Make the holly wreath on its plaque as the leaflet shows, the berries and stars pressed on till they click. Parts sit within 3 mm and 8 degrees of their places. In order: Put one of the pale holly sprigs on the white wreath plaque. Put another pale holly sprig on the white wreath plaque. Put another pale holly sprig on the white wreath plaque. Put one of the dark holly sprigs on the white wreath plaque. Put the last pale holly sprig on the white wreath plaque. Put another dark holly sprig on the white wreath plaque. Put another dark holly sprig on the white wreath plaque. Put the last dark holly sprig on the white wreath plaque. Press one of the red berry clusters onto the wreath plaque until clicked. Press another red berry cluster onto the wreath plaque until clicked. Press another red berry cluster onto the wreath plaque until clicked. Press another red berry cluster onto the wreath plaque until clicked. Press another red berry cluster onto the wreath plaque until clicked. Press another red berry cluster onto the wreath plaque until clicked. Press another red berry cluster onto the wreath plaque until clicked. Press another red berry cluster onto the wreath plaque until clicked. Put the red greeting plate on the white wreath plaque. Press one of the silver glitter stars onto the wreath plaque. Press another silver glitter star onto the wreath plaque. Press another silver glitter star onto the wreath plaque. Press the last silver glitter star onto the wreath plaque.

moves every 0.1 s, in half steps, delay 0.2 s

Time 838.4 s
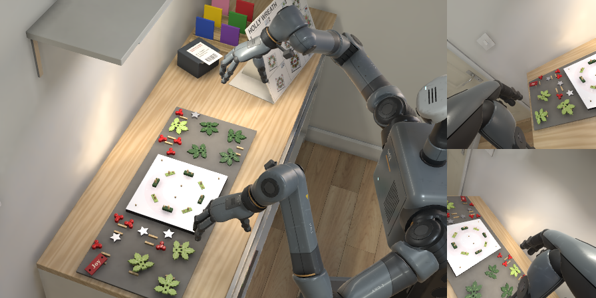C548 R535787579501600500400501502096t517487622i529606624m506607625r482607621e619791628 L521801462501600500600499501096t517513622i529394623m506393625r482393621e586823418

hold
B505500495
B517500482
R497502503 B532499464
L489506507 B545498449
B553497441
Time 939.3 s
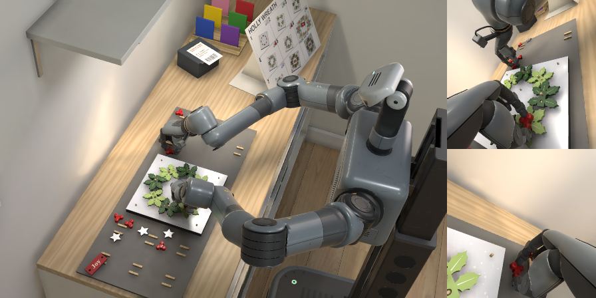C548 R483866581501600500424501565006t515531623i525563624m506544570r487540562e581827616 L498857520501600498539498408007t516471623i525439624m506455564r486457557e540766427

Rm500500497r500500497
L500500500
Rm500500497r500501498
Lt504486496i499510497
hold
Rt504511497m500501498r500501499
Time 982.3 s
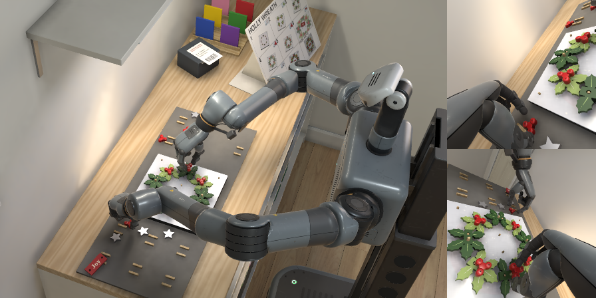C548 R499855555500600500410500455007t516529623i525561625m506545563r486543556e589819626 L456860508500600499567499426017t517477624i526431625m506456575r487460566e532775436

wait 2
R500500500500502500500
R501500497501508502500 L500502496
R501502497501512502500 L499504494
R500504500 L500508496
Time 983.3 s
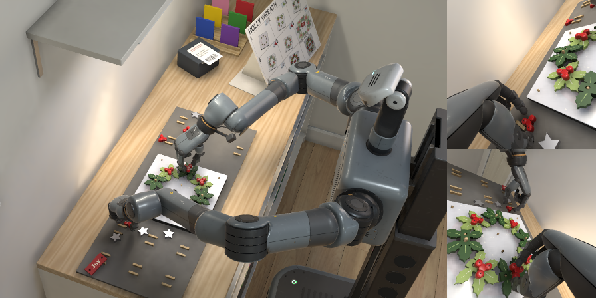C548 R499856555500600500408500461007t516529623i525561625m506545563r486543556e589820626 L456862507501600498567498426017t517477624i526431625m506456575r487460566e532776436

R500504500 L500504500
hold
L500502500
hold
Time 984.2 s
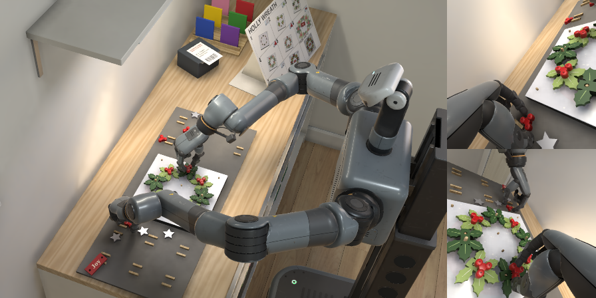C548 R499857555500600501408500461007t516529623i525561625m506545563r486543556e589821626 L456863507500600499567499426017t517477624i526431625m506456575r487460566e532776436

R500494500505502506500
R502500499505500504500
R501502497
R500506500
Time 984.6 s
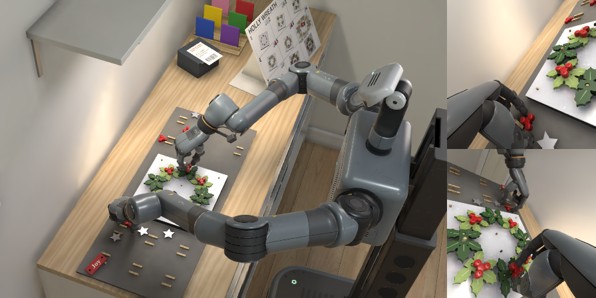C548 R498856555497600503408498462007t516529623i525561625m506545563r486543556e589820626 L456863507501600498567499426017t517477624i526431625m506456575r487460566e532776436

R500506500
R502506499
R502506499
hold
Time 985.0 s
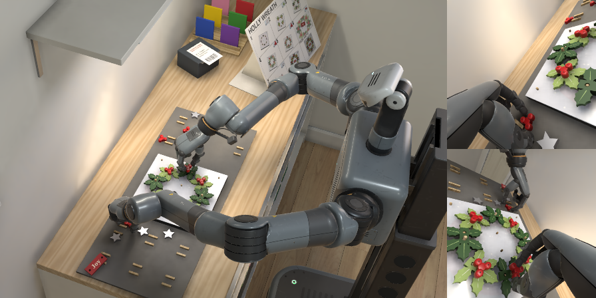C548 R498856555497600503408498461007t516529623i525561625m506545563r486543556e589821626 L456863507501600499567499426017t517477624i526431625m506456575r487460566e532776436

R500506500
hold
hold
hold
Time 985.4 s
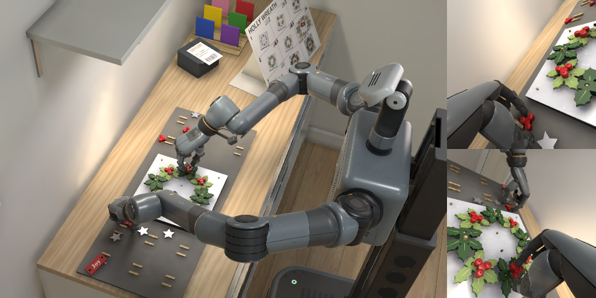C548 R498856555496600503408498461007t516529623i525561625m506545563r486543556e590821626 L456863507500600499567499426017t517477624i526431625m506456575r487460566e532776436

R500500500
R500494500
R500494500
R499496498
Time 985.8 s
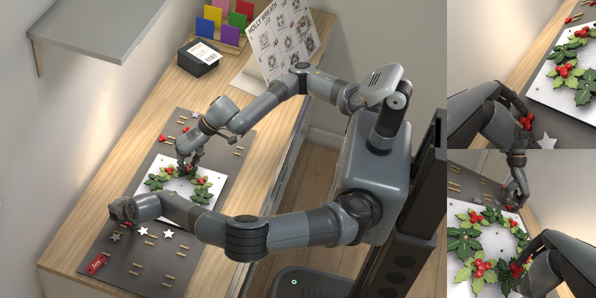C548 R499856555497600503408498461007t516529623i525561625m506545563r486543556e589821626 L456863507501600498567499426017t517477624i526431625m506456575r487460566e532776436

R499500498
R499504498
R500506500
R502506499
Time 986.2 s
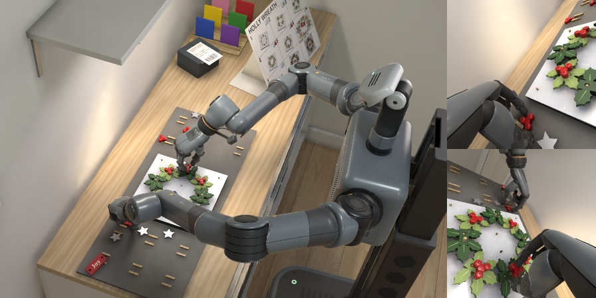C548 R498856555497600503408498461007t516529623i525561625m506545563r486543556e589821626 L456863507501600498567499426017t517477624i526431625m506456575r487460566e532776436

R502506499
R502508499
hold
hold
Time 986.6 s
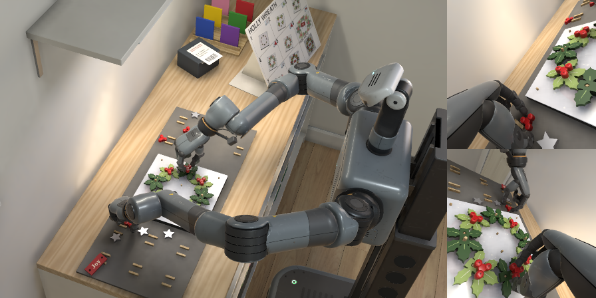C548 R498856554496600503408498461007t516529623i525561625m506545563r486543556e589821626 L456863507500600499567499426017t517477624i526431625m506456575r487460566e532776436

R500500500
hold
hold
hold
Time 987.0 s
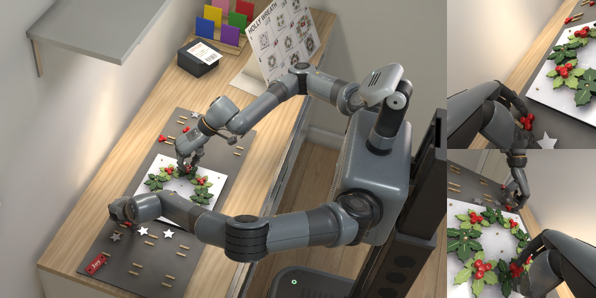C548 R498856554497600503408498461007t516529623i525561625m506545563r486543556e589821626 L456863507500600499567499426017t517477624i526431625m506456575r487460566e532776436

hold
hold
R501502502
R503500501
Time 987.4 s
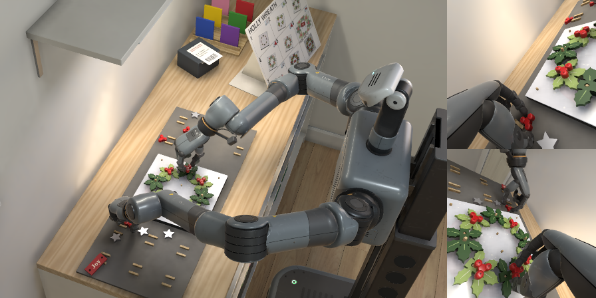C548 R498856554497600503408498461007t516529623i525561625m506545563r486543556e589821626 L456863507501600498567499426017t517477624i526431625m506456575r487460566e532776436

R503498501
R504498503500502500500
R505500502t504513496
R504504500
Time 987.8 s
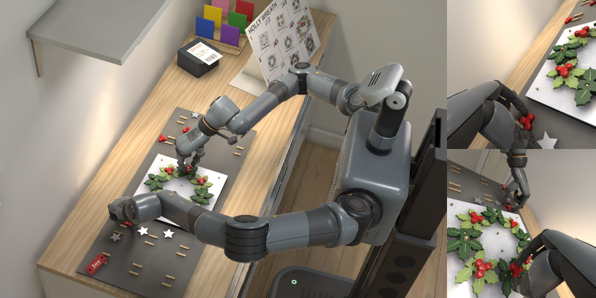C548 R499856555497600503408498462007t516529623i525561625m506545563r486543556e590821626 L456863507501600499567499426017t517477624i526431625m506456575r487460566e532776436

R502506499
R500506500
R500508500
R500510500
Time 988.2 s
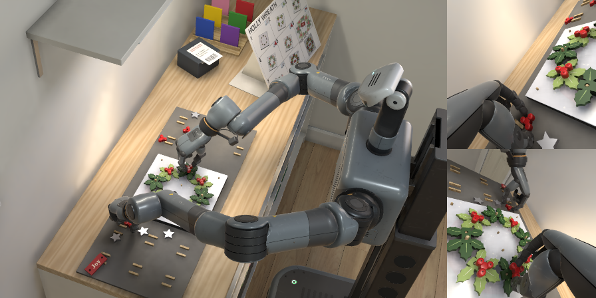C548 R499857555496600503407498462007t517530623i525562625m506545563r486543556e590821626 L456863507500600499567499426017t517477624i526431625m506456575r487460566e532776436

hold
hold
Rt503510498i499489497 Lt500498500i500503500
Rt501504499i499495499 Lt500495500i500506500
